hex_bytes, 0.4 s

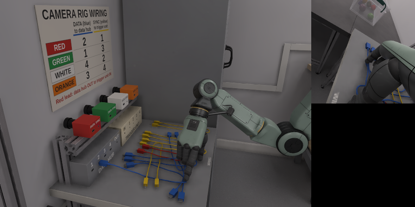R 128 492 697, 0 100 0, -49 0 -87, 73, tips 20 -4 149, 20 123 149, 8 52 89, -13 48 80. Camera 512, 0 36 93, 100 0 0

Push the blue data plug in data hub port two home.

7368306907DD7C57E294D8048817E77FD75C7F0800800800800800800
